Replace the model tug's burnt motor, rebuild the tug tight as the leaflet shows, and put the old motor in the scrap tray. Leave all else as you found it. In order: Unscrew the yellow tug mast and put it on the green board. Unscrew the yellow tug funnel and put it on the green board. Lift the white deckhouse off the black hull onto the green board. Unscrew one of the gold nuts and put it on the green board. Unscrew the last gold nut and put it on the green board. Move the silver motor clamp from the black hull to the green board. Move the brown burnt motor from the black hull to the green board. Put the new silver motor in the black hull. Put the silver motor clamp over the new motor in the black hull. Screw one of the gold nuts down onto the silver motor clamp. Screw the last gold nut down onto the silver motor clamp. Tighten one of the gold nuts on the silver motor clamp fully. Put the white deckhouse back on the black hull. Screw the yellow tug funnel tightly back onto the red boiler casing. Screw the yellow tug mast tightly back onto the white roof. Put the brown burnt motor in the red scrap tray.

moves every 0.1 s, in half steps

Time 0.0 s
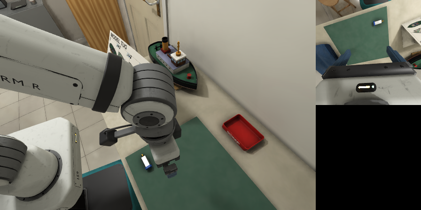C555 R495601286500600500467500594110e414497284

hold
R500494500
R500482500e500482500
R500464500e500464500
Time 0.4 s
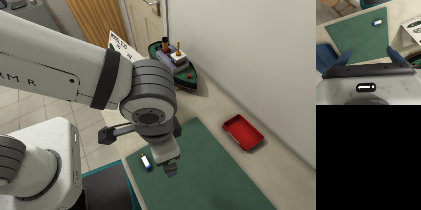C555 R495599286500600500467500594110e413496284

R500450500e498452501
R500446500e496454500
R500448500e496456500
R500456500e500458500
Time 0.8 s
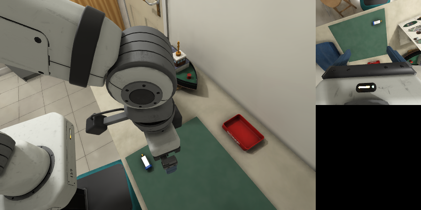C555 R495588286500600500467500594110e413486284

R500462500e502458499
R500474500e506460500
hold
hold
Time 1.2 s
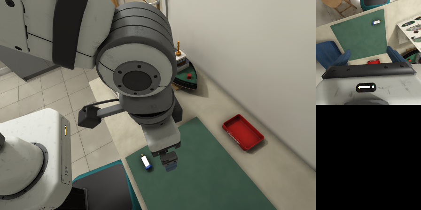C555 R495584286500600500467500594110e414479284

hold
R500496500
hold
B500500502
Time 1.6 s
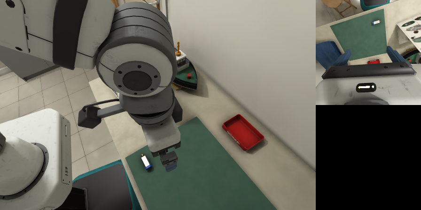C555 R495584286500600500467500594110e414479284

B500500513
B500500531
R498500501 B500500552
R499500503 B500500569
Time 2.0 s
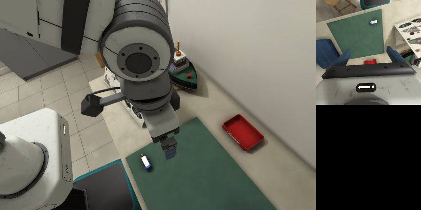C555 R495584292500600500462500593110e413479286

R499500503 B500501581
B500502585
B501503581
B501504570
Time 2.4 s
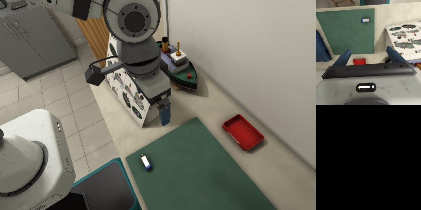C555 R490584313500600500447500585110e412479291

B501505551
B505505532
B514506517
R503500501 B524506507
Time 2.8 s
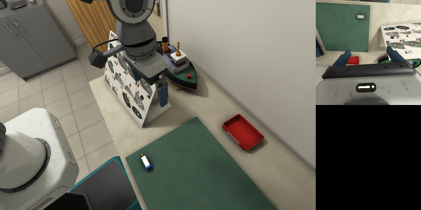C555 R490583325501600500440500580110e412479297

R504502500 B530504496
B529503489
B522503487
hold
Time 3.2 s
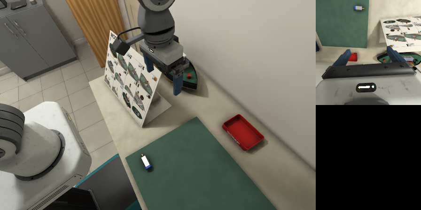C555 R499584332500600500439500580110e421479304

hold
hold
hold
hold
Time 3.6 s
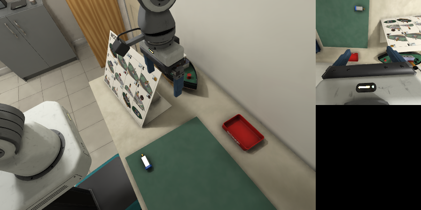C555 R499584331500600500441500580110e422479304

hold
hold
hold
hold
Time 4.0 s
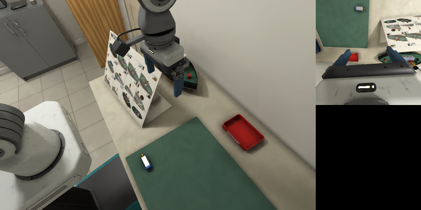C555 R499584330500600500441500580110e422479304

R501500502500502500460 B500500500
R503504514500512500460
R506508532500526500460
R513516561500550500500
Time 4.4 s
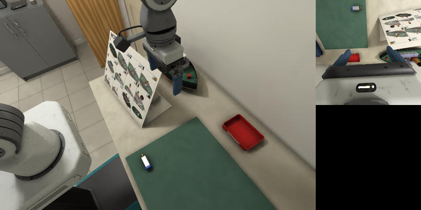C555 R500585335500600500452500587110e423480305

R518522585500570500500
R520526602500584500500
R522528607502590499460
R523528609502592499460
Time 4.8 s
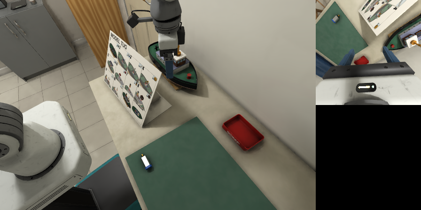C555 R504590355500600499510501600082e432484315

R523528609502592499460
R521528612502592499500
R521528612502592499500
R523528611500592500500
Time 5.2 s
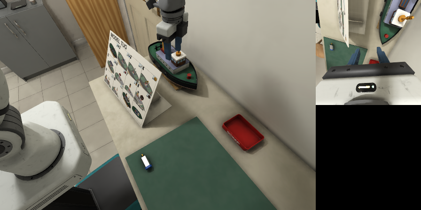C555 R509596378500600499568500573047e441493328

R523528609500594500500
R523528609502594499500
R521528610502592499500
R521526605502588499500
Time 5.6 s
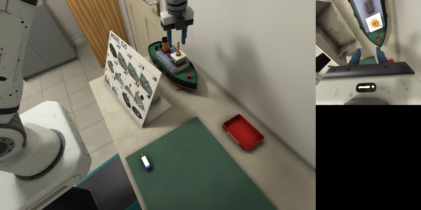C555 R514602401499600499599501516047e448505342

R520524597502582499500
R515518573502562499500
R509512546500540500500
R504504522500520500500
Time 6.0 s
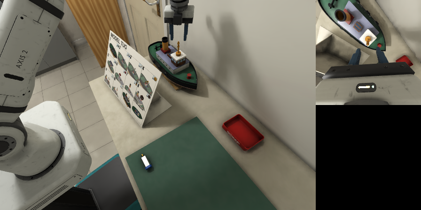C555 R516606414499600499597501476047e453517352

hold
hold
hold
hold
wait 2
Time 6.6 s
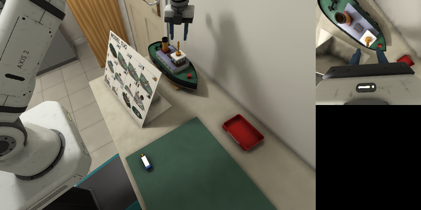C555 R517606415499600500597501475047e453518353

R500514506
R502532510
R502560510
R500578506501500497500
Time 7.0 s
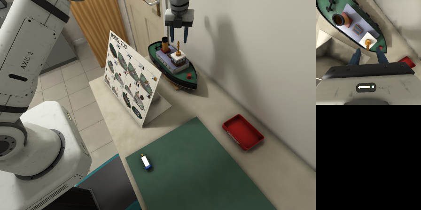C555 R517612416499600500597501475047e455522355

R499582503
R498572501
R500550500
R500532500
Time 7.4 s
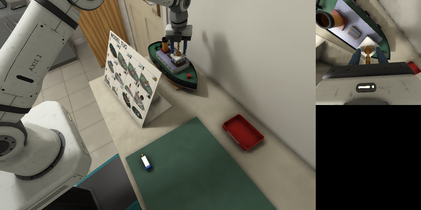C555 R517627416500600500597500475047e457527357

R500512500
hold
hold
R500498500500502500468
hold
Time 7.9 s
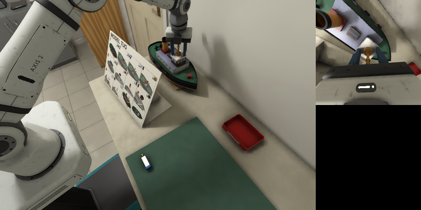C555 R517629416500600500597500475047e457528358

hold
hold
hold
R502500499
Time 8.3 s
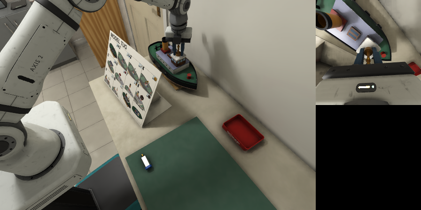C555 R517629417500600500597500475025e457528358

hold
hold
R502500499500472500500
R502500499500444500500
R502500499500416500500
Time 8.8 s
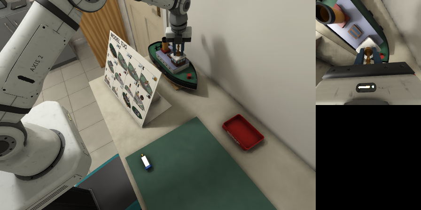C555 R516629417500600500600500492025e457528358

R502500499500398500500
R502500499500390500500
R502500499500388500500
R502500499500388500500
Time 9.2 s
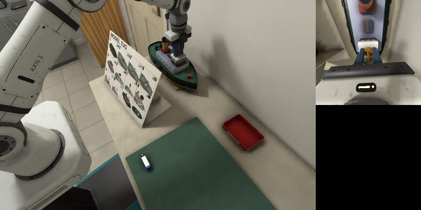C555 R516629417500600500579500562025e457528358

R504500499502388499500
R504500499502388499500
R504500500502388499500
R504500500502390499500
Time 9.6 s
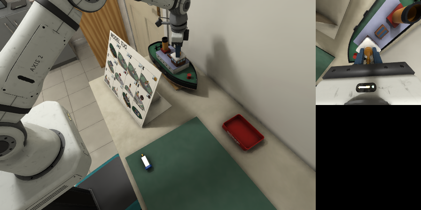C555 R516629416500600500511500599025e457528358

R504500500502390499500
R504500500502388499500
R503500501502388499500
R503500501502388499500
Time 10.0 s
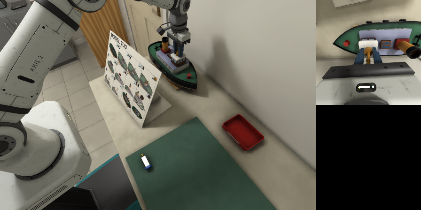C555 R516629416500600500446500584025e457528358

R503500501502388499500
R503500501503388501500
R503500501503390501500
R503500501503390501500
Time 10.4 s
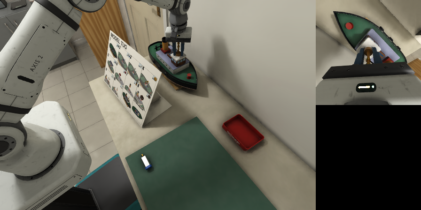C555 R516628416500600500401500511025e457528358

R503500501502388499500
R503500501502388499500
R501500502502388499500
R501500502500388500500
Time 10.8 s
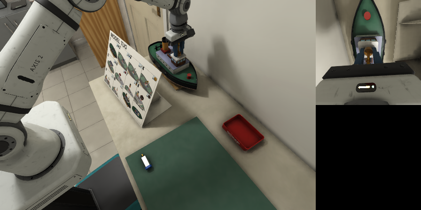C555 R517628416500600500422500437025e457528358

R501500502501388502500
R501500502503390501500
R501500502502394499500
R501500502502408499500
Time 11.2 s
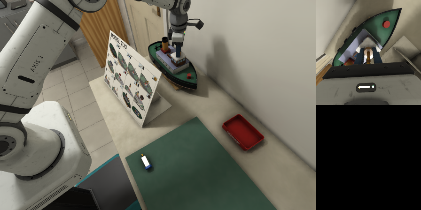C555 R517628416500600500480500402025e457528358

R500500500502426499515
R500500500502458499509
R500500500500484500500
hold
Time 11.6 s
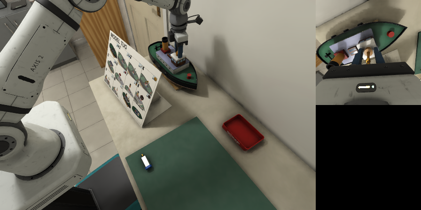C555 R517629416500600500523500403034e457528358

hold
R500500500
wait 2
R500500500500526500500
R500500500500556500500
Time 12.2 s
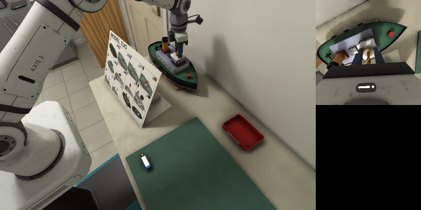C555 R517629417500600500517500401034e457528358

R500500500500584500500
R499498498500600500500
R499498498500608500500
R500498500500610500500
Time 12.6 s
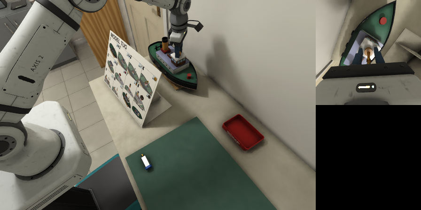C555 R517628416500600500453500412034e457528358

R500500500500610500500
R500500500500610500500
R500500500500610500500
R498500501500610500500
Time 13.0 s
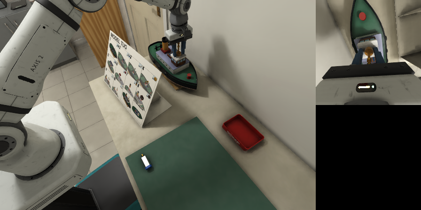C555 R517628416500600500404500471034e457528358

R498500501500610500500
R500498500501610502500
R500498500501610502500
R499500498498610501500
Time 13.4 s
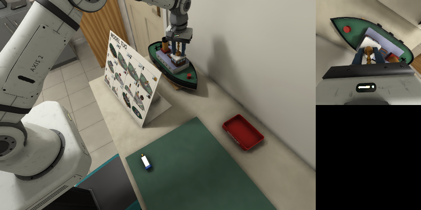C555 R517628417500600501412500548034e457528358

R499500498498610501500
R500500500500612500500
R500500500500612500500
R500500500500610500500
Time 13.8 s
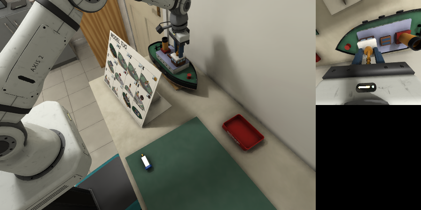C555 R517629416500600500472500596034e457528358

R500498500500610500500
R500498500500610500500
R499498498500610500500
R500500500500610500500
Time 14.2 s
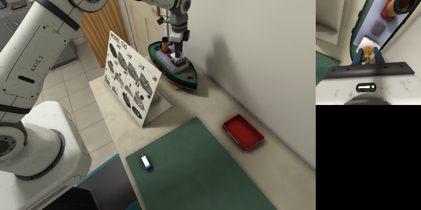C555 R517628417500600500539500592034e457528358

R500500500500610500500
R500500500500610500500
R497500499500610500500
R498500501500608500500
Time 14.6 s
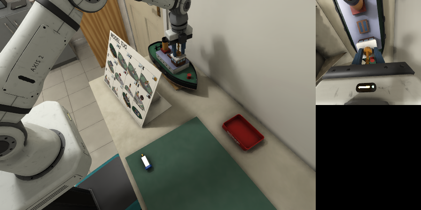C555 R517629416500600500596500528034e457528358

R500498500500594500500
R500500500500574500500
R500500500500542500500
hold
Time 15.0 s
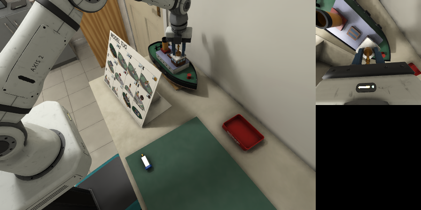C555 R517629417500600500597500476034e457528358

R500498500
R499498498500500500485
hold
R500500500
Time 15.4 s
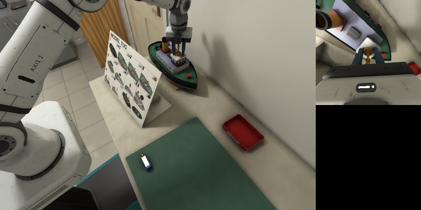C555 R517628416500600500597500474028e457528358

hold
hold
hold
R502500499500494500494
R502500499500472500500
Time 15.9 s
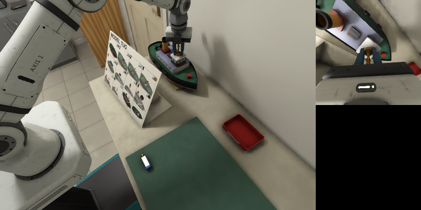C555 R517628417500600500597500475023e457528358

R502500499500446500500
R502500499502420499500
R502500499502400499500
R502500499502390499500
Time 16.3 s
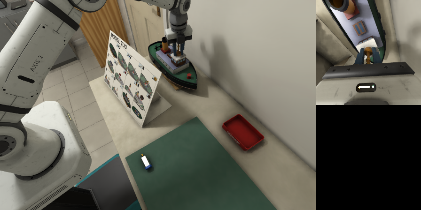C555 R516628417500600500599500517023e457528358

R502500499502388499500
R502500499502388499500
R502500499502388499500
R502500499502388499500
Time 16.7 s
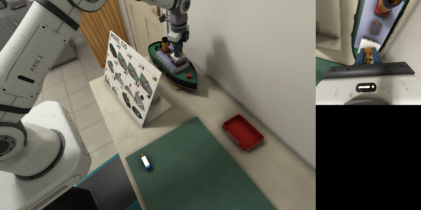C555 R516628416500600500557500582023e457528358

R503500501502388499500
R503500501502388499500
R503500501502388499500
R503500501502388499500
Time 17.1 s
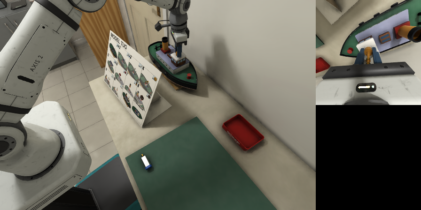C555 R516628416500600500473500596023e457528358

R503500501502388499500
R503500501502388499500
R503500501503388501500
R503500501503388501500
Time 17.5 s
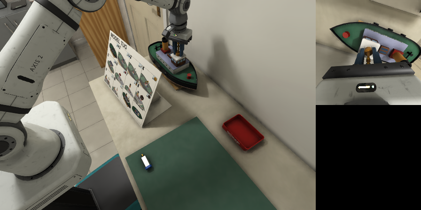C555 R516628416500600500418501557023e457528358

R503500501503388501500
R503500501502388499500
R503500501502388499500
R503500501502388499500
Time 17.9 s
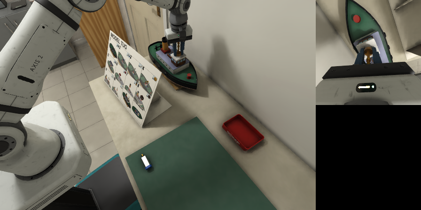C555 R517628416500600500404500473023e457528358

R501500502503388501500
R501500502503388501500
R501500502502388499500
R501500502502388499500
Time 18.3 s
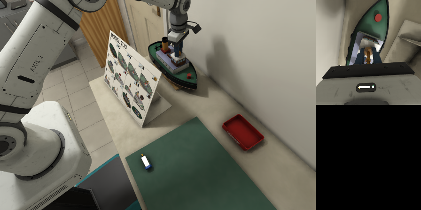C555 R517628416500600500452500412023e457528358

R501500502502392499500
R501500502502408499500
R501500502502428499514
R500500500500458500510
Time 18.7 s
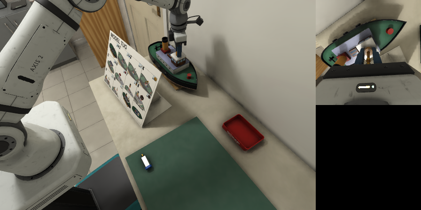C555 R517628416500600500511500401023e457528358

hold
R500500500
R500500500503500501500
hold
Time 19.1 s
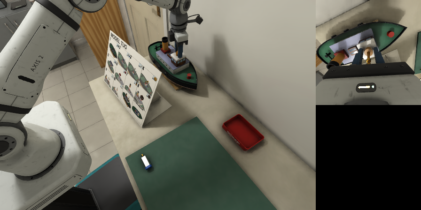C555 R517628417500600500523500403033e457528358

R500500500500500500500
hold
hold
R499500498500526500500
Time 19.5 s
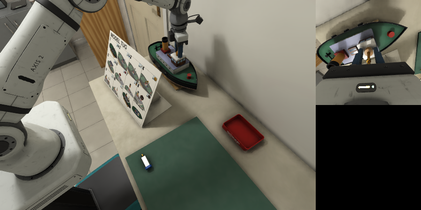C555 R517628417500600500523500403033e457528358

R499500498500556500500
R500498500500584500500
R500498500500600500500
R500500500500608500500
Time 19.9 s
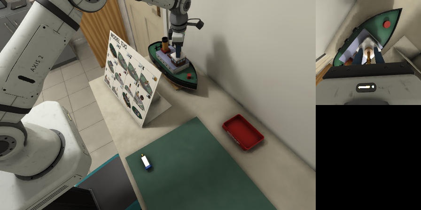C555 R517628417500600500471500404033e457528358

R499500498500610500500
R500500500500610500500
R500498500500610500500
R500498500498610501500
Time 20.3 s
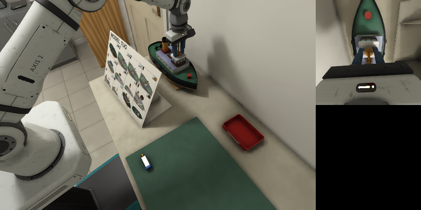C555 R517628417500600501417501445033e457528358

R500498500499610503500
R500500500500610500500
R499500498500610500500
R497500499500610500500
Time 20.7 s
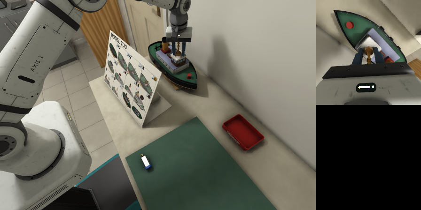C555 R517628416500600500404500529033e457528358

R500500500500612500500
R500500500500612500500
R500498500500610500500
R500498500501610502500
